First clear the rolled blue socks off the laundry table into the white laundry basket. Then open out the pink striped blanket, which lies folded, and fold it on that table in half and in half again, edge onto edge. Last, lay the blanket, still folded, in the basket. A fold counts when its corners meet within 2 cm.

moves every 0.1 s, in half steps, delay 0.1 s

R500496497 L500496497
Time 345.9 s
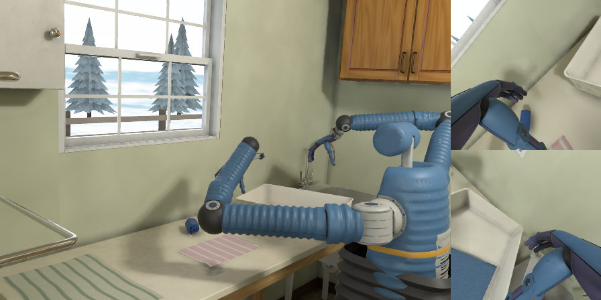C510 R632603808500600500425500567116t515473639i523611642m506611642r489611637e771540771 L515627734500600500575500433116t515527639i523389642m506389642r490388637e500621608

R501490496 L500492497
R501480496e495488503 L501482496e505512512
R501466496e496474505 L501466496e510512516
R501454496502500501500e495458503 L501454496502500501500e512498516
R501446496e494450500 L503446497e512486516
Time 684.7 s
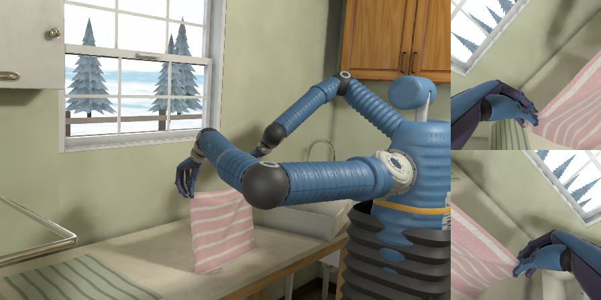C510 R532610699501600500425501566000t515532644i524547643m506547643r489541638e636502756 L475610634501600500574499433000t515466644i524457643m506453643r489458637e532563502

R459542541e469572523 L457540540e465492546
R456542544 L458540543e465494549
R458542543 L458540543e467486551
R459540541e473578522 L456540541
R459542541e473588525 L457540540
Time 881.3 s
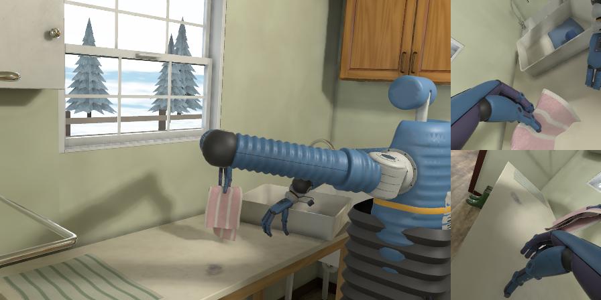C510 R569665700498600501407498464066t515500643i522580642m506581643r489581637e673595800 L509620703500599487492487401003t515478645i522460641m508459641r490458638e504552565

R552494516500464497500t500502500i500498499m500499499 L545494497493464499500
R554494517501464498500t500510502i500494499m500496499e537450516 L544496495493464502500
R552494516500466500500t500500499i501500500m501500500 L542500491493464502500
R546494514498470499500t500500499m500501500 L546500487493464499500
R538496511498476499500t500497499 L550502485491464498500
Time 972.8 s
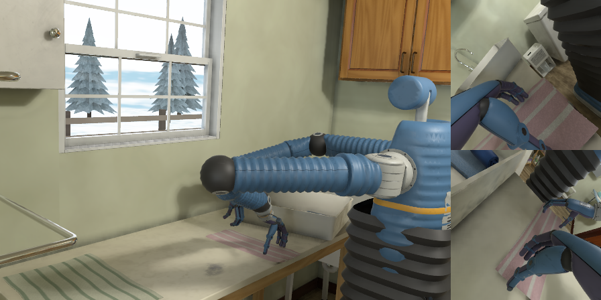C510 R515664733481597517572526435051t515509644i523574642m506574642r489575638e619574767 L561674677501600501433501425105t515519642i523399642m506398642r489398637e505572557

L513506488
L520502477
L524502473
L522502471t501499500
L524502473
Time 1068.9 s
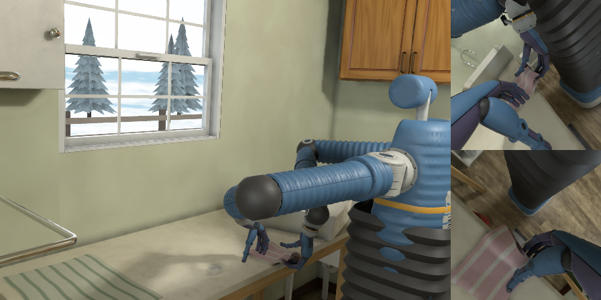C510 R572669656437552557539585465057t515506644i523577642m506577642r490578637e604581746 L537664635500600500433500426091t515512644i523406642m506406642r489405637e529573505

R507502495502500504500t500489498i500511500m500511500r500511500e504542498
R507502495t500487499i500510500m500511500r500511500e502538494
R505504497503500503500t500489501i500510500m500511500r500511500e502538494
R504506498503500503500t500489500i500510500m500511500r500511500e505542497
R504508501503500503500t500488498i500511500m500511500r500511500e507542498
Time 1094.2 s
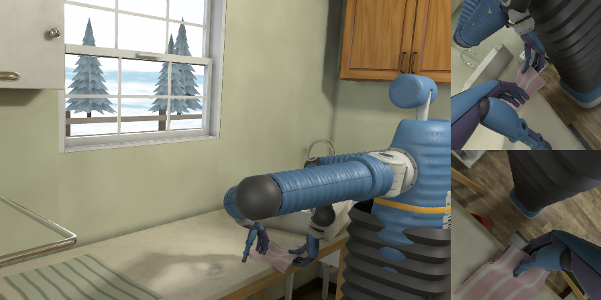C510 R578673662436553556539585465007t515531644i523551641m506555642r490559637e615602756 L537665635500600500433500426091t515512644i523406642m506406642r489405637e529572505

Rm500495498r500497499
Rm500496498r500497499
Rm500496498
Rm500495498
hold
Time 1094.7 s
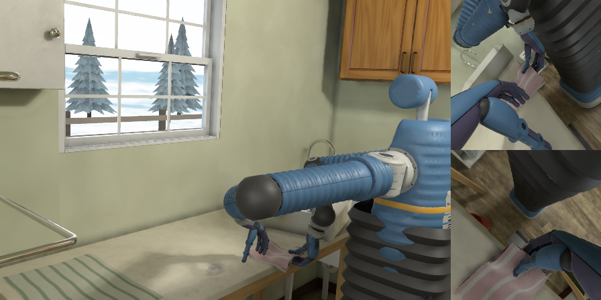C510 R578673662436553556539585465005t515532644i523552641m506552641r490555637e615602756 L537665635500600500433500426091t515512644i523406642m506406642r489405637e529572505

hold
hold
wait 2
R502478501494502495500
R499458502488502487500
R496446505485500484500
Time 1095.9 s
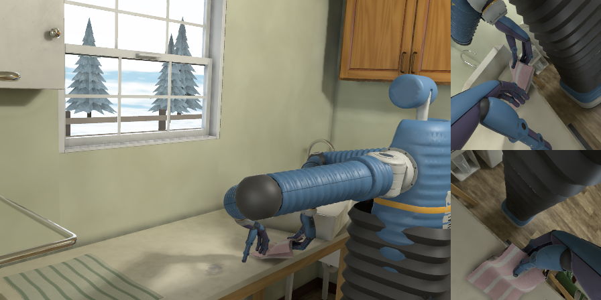C510 R576657664448572546553570452005t515532644i523552642m506552641r490555637e620596765 L537664635500600500433500426091t515512644i523406642m506406642r489405637e529572505

R465434528482502481500
R463436531482500481500
R461438533482500481500
R460440534484500481500
R460440534486500483500
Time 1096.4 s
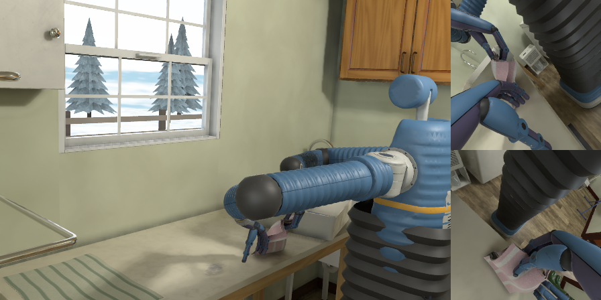C510 R567642670463587533565549442005t515532644i523552642m506552642r490555637e626592771 L537665635500600500433500426091t515512644i523406642m506406642r489405637e529573505

R463440534486500485500
R469440529489500488500
R476438524492500491500
R484434518e490460496
R490436515497500497500e495424506
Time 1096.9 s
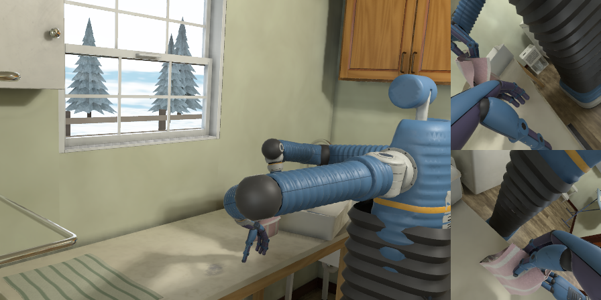C510 R558627678475594522570533437005t515532644i523552642m506552642r490555637e626588773 L537665635500600500433500426091t515512644i523406642m506406642r489405637e530573505

R492440512e495428503 Le497498503
R495450512e496462499
R499466507498500499500e494484495
hold
R503498500
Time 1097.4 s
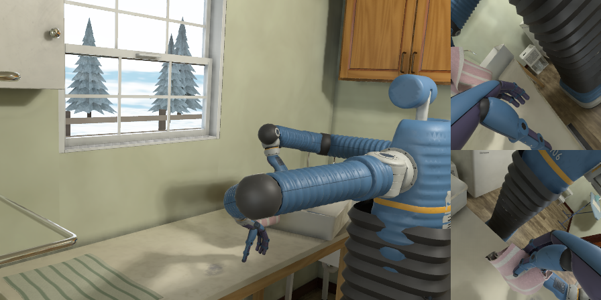C510 R556613681477595520571531436005t515532644i523552642m506552642r490555637e626575774 L537664635500600500433500426091t515512644i523406642m506406642r489405637e529572505

hold
hold
hold
hold
hold
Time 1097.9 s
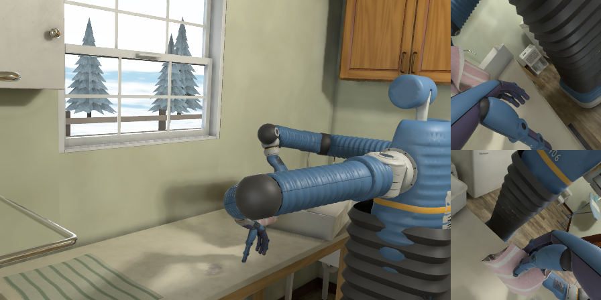C510 R556614681477595520571530436005t515532644i523552642m506552642r490555637e626575774 L537664635500600500433500426091t515512644i523406642m506406642r489405637e529572505

hold
hold
hold
hold
hold
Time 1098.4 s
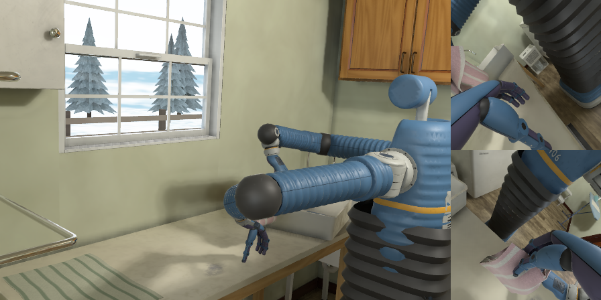C510 R556614681477595520571530436005t515532644i523552642m506552642r490555637e626575774 L537665635500600500433500426091t515512644i523406642m506406642r489405637e529572505

hold
hold
hold
hold
hold
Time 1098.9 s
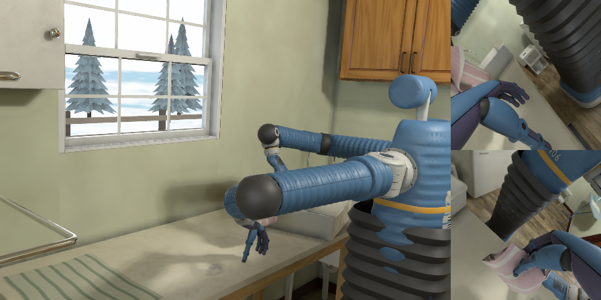C510 R556614681477595520571530436005t515532644i523552642m506552642r490555637e626575774 L537665635500600500433500426091t515512644i523406642m506406642r489405637e529572505

hold
hold
R506478521500508500500
R507460541502514501500
R511446555502518501500
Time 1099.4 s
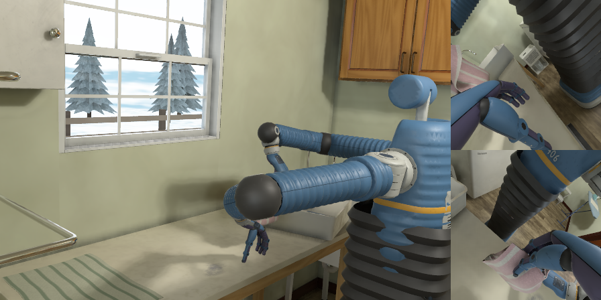C510 R556611684478595521568531434005t515532644i523552642m506552642r490555637e627574775 L537665635500600500433500426091t515512644i523406642m506406642r489405637e529572505

R513444559500520500500
R512444566500522500500
R512450566500522500500
R512458569500520500500e537478527
R514466573500522500500e543478530 Le497500503
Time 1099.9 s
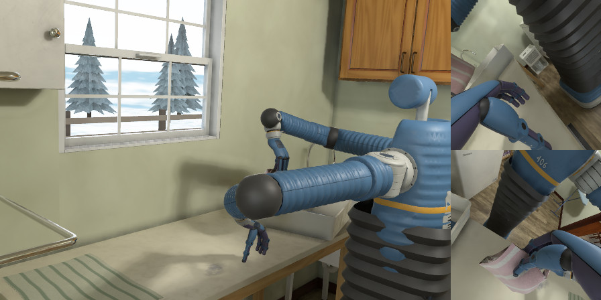C510 R558598700482595525555531422005t515532644i523552642m506552642r490555637e637568783 L537665635500600500433500426091t515512644i523406642m506406642r489405637e529572505

R517472578502528501500
R519482585503532500500
R519482588500532500500
R521488589500530500500 L500492503
R519492591500530500500e557496528 L496482517
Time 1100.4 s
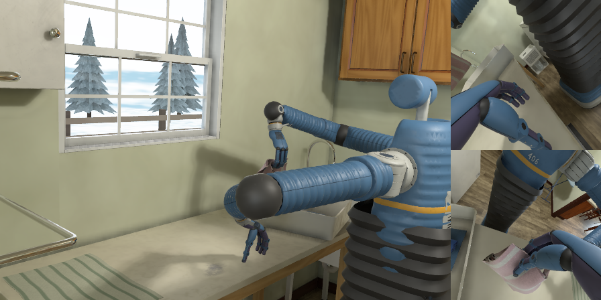C510 R562593722489595529533531411005t514532644i523552642m506552642r490555637e652565793 L537664635500600500433500426091t515512644i523406642m506406642r489405637e530572505

R519492591500530500500 L488466532500498500500
R519490591500528500500 L479452548
R519492591502528501500 L476442558500498500500
R519492591502530501500e554500520 L475438563500498500500
R522492591500530500500 L475438560500496500500
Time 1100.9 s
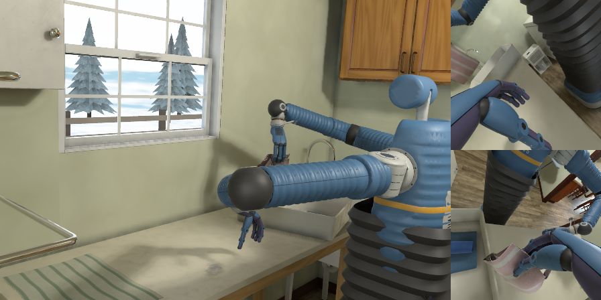C510 R567592744496595531511531406005t514532644i523552642m506552642r490555637e669565800 L533656644500600500434500425091t515512644i523406642m506406642r489405637e524569512

R522490591500528500500 L475440560
R523494589502528501500 L475442563500498500500
R523494586502522501500 L475444566500498500500
R521494582500516500500 L477448570500496500500
R523496581500514500500e535494509 L478456574e468472573
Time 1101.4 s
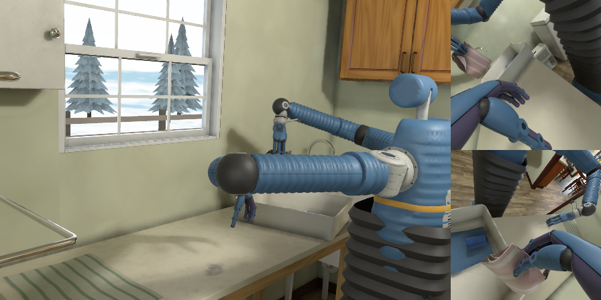C510 R572591768504595531487531406005t514533644i523552642m506552642r490555637e683565804 L525641661501600500436500423091t515512644i523406642m506406642r489405637e516563526

R523498581502514501500e536492507 L480460578502498501500e469472579
R524496582502514501500e532498506 L482468585500496503500e469476584
R526496580500512500500e527502505 L484474589e470480593
R526498580500512500500e524504505 L485482593500496500500e473480596
R526500580502514501500e523502504 L487488595500496500500
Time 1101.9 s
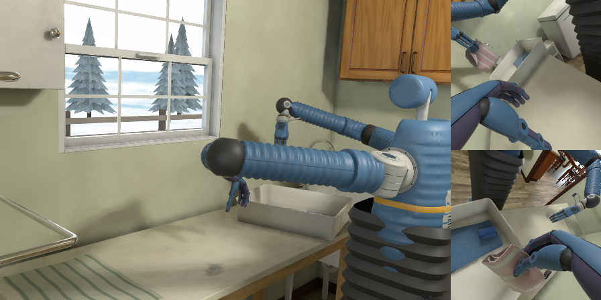C510 R578591791508595530474531408004t514533644i523552642m506552642r490555637e693564807 L519632685500600499438500421091t515512644i523406642m506406642r489405637e508557546

R526498580502514501500 L488492596502496501500
R526496580500514500500 L488492596502496501500
R524496579501514498500 L487494595502496501500
R523500578503512500500 L488492596502496501500e490496600
R522510572502512501500 L488492596502496501500e494492601
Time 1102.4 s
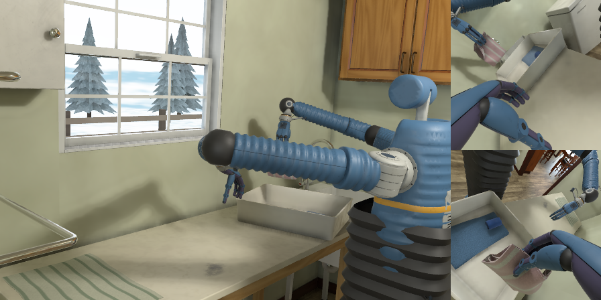C510 R584591813512595529463531413004t514533644i523552642m506552642r490555637e699565808 L515630710501600499441500419091t515512644i523406642m506406642r489405637e503554571

R522522564502512501500 L488492593502496501500e497500601
R516540546500508500500 L488494593e500508601
R509552526 L488494593502496501500e504506599
R505558512 L487492595e509506600
R505558504 L485492593502496501500
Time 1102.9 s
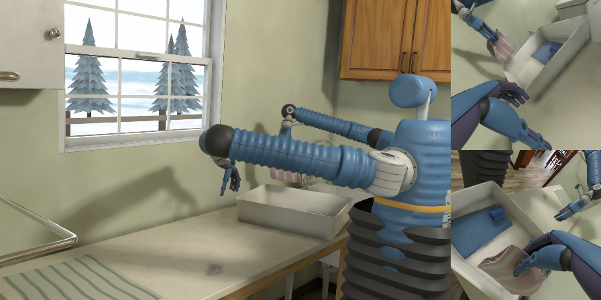C510 R588600826514595527457531415004t514533644i523552642m506552642r490555637e703568808 L511630733501600499444500417091t515512644i523406642m506406642r489405637e503553596

R504560501 L487494592502496501500
R502558501e500524500 L487494592502496501500e519516601
R502560501e498522499 L488492585e523514596
R503558500 L490492573502498501500e523512586
R504556498 L492496552e519518561
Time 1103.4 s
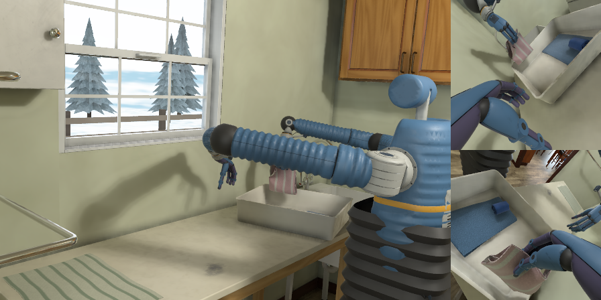C510 R588616828514595528457531415004t514533644i523552642m506552642r490555637e706574808 L508628758501600499446500416091t515512644i523406642m506406642r489405637e507555621

R501540498 L495494533502498501500
R500520497
L500496500
hold
hold
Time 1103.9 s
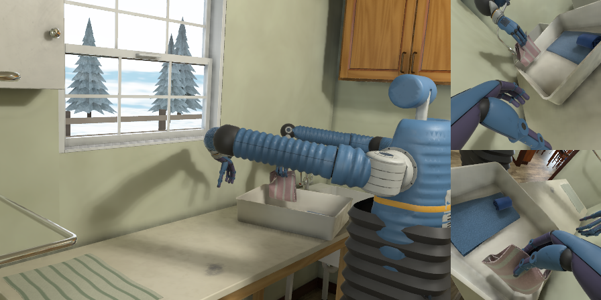C510 R589626828514595528457531415004t514533644i523552642m506552642r490555637e707579808 L506628767500600500447500415091t515512644i523406642m506406642r489405637e509556629

hold
hold
hold
R497494495 L495496493
R497494492
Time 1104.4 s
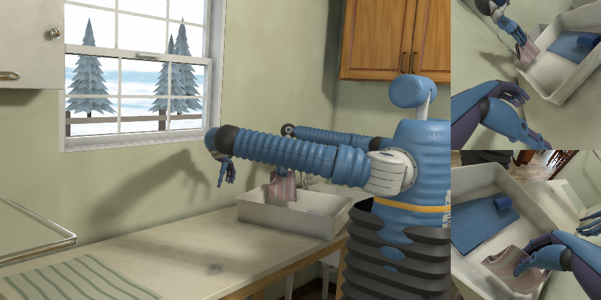C510 R589626828514595528457531415004t514533644i523552642m506552642r490555637e707579808 L506628767500600500447500415091t515512644i523406642m506406642r489405637e510556629

hold
hold
hold
hold
R500496497
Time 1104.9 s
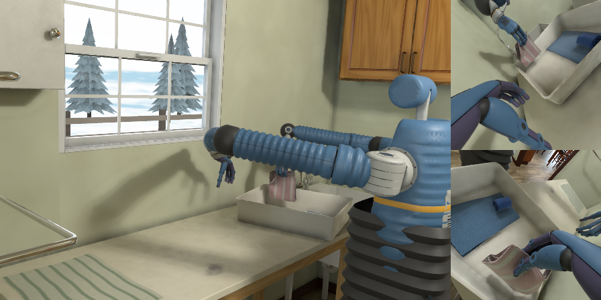C510 R588626828514595528457531415004t514533644i523552642m506552642r490555637e706579808 L506628767500600500447500415091t515512644i523406642m506406642r489405637e509556629

hold
hold
hold
hold
hold
hold
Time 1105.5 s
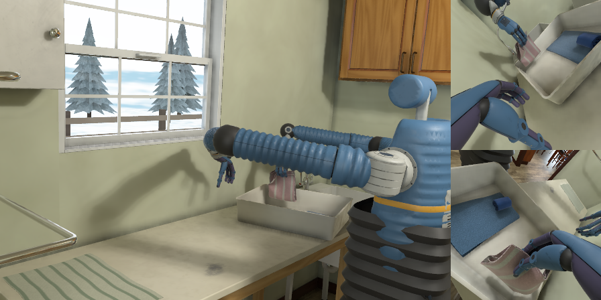C510 R588626828514595528457531415004t514533644i523552642m506552642r490555637e706579808 L506628767500600500447500415091t515512644i523406642m506406642r489405637e509556629

hold
hold
hold
hold
hold
R501514496503500500500
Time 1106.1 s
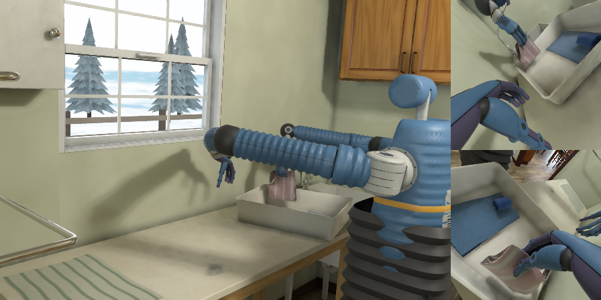C510 R588626828514595528457531415004t514533644i523552642m506552642r490555637e706579808 L506628767500600500447500415091t515512644i523406642m506406642r489405637e509556629

R500532494504500501500
R498540493506500502500
R498540493509500502500
R496540486511502502500
R493536481516502503500 L500496494
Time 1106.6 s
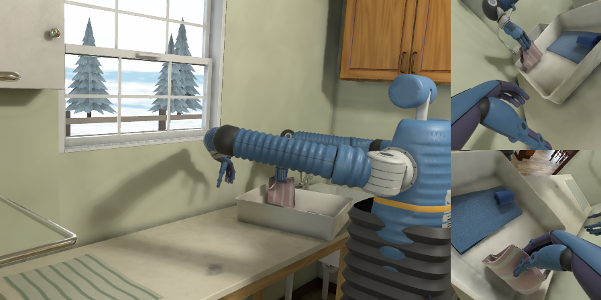C510 R588636827513594533456535417004t514532644i523552642m506552642r490555637e707582808 L506628767500600500447500415091t515512644i523406642m506406642r489405637e509556629

R491532474520500504500e498510499
R489532470522500506500e498508499
R488530468522502506500e493508499
R488530468521502503500e490508499
R485526468521502503500
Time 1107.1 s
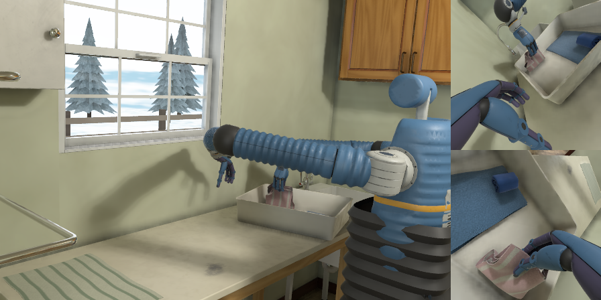C510 R585645822510587549454547425004t514532644i523552641m506552642r490555637e709584808 L506628766500600500447500415091t515512644i523406642m506406642r489405637e509556628

R485524468521504503500
R485522471519504503500
R488518474516502503500
R493508483
R497500492504500501500
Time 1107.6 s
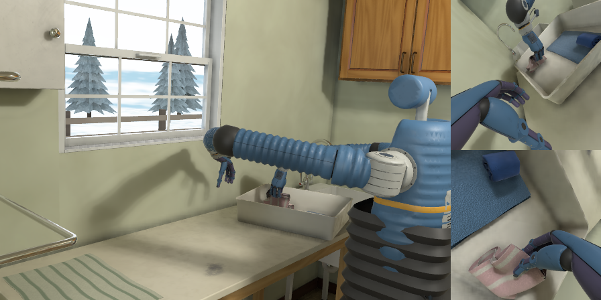C510 R581652816510578562451558435004t514532644i523551641m506552641r490555637e706586807 L506628766500600500447500415091t515512644i523406642m506406642r489405637e509557628

hold
hold
hold
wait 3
R495496485505500504500
R485496471509502508500
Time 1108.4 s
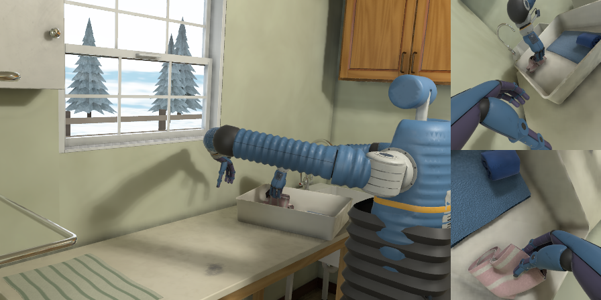C510 R581652816510577563450558436004t514532644i523551641m506552641r490555637e705586807 L506628766500600500447500415091t515512644i523406642m506406642r489405637e509557628

R479496466511502509500
R478496465512502510500
R479496466512502510500
R480496465512502510500
R481496467512502510500
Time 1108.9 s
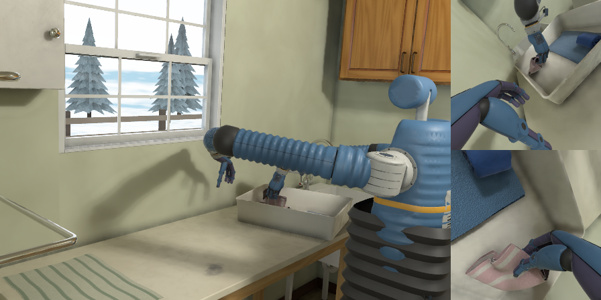C510 R576651809505572569445560442004t514532644i523551641m506552641r490555637e703588807 L506628766500600500447500415091t515512644i523406642m506406642r489405637e509557629

R482498471511500509500
R490498481506500505500
hold
hold
hold
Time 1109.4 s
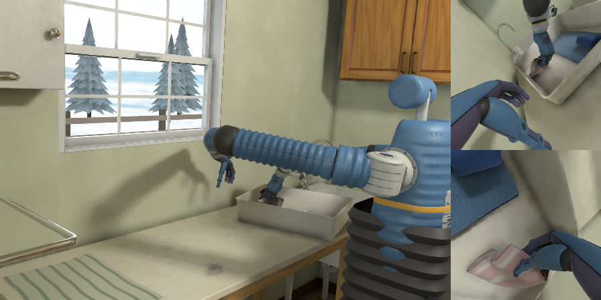C510 R572651804501567574440560447004t514532644i523551641m506552642r490555637e701589807 L506628766500600500447500415091t515512644i523406642m506406642r489405637e509557629

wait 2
R495498493495500493500e480492499
R489502491491500487500e461494496
R483504486487498481500
R483508486484498478500
R483508486484498478500
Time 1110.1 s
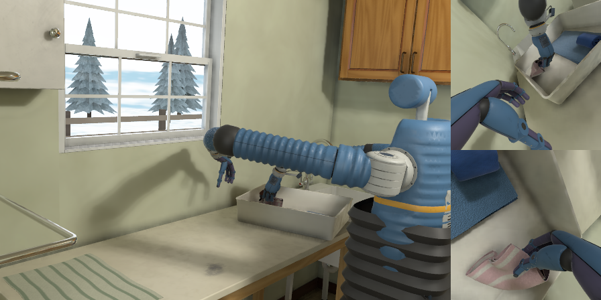C510 R570653802507571570446562443004t514532644i523551641m506551641r490555637e695588806 L506628766500600500447500415091t515512644i523406642m506406642r489405637e509556629

R486510485484500478500
R488512484486500480500
R490512484486500480500
R492510485488500484500
R492506488491500487500 L501496498
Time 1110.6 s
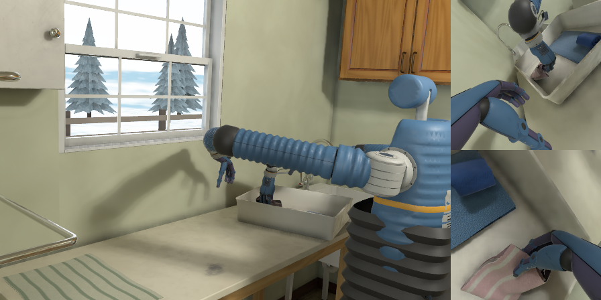C510 R568657798521578560459562434004t514532644i523551641m506551641r490555637e683589803 L506628766500600500447500415091t515512644i523406642m506406642r489405637e509556628

hold
R500498497
R501496498500500500500
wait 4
R503498500
hold
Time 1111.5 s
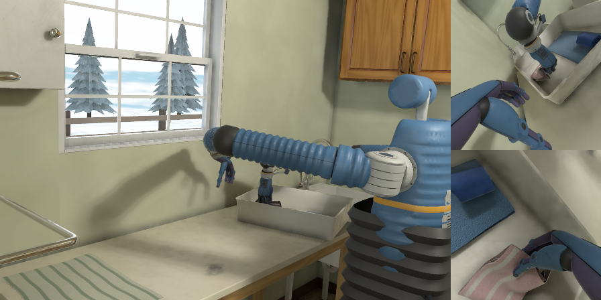C510 R567658797525579556462562431004t515532644i523551641m506551641r490555637e679590802 L506628766500600500447500415091t515512644i523406642m506406642r489405637e509556629

hold
hold
R498506493498500499500
R495514490
R494520489498500496500
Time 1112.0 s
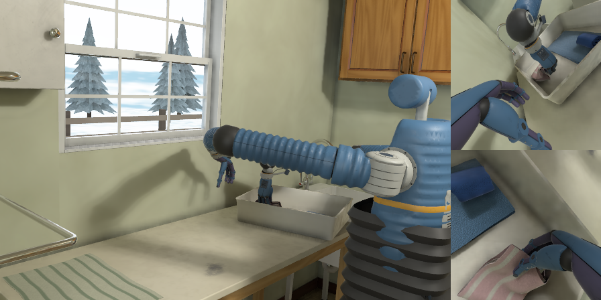C510 R566660796526579556463561430004t515532644i523551641m506551641r490555637e679590802 L506628766500600500447500415091t515512644i523406642m506406642r489405637e509556629

R495520490498500496500e478508492
R500518487498500496500
R506512487498500496500
R512508486
R513506488497500497500
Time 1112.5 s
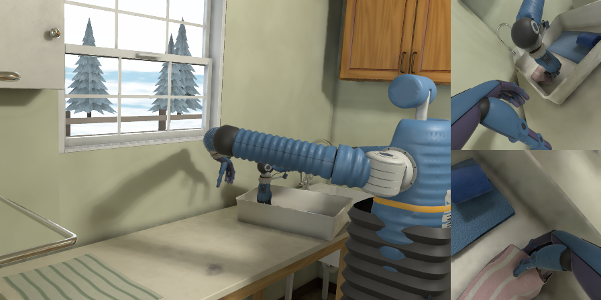C510 R566665794529579554465562429004t515532644i523551641m506551641r490555637e676592801 L506628766500600500447500415091t515512644i523406642m506406642r489405637e509556629

R516506488498500496500
R515506489498500496500
R512504489498500496500
R512504489497500495500
R512506489497500495500
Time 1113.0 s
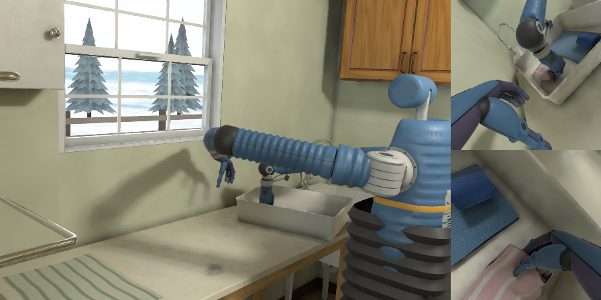C510 R570668791531579553467561428004t515532644i523551641m506551641r490555637e677594801 L506628766500600500447500415091t515512644i523406642m506406642r489405637e509556629

R512506492497500495500
R508502494
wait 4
Rr500502500
hold
hold
Rr500503500
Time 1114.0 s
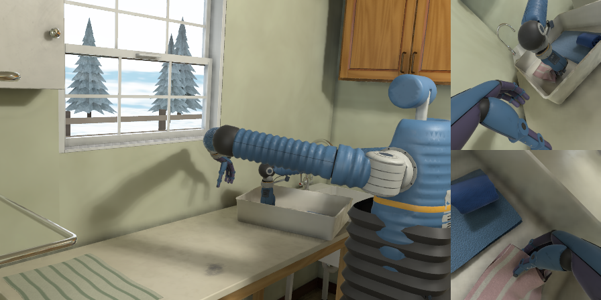C510 R572669790534579551469561427004t515532644i523551641m506551641r490557637e677595801 L506628766500600500447500415091t515512644i523406642m506406642r489405637e509556629

R501496498
Rr500503500
Rr500503500
Rr500503500
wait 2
R503502497502500501500
R503508497505500504500
R504510495503500505500
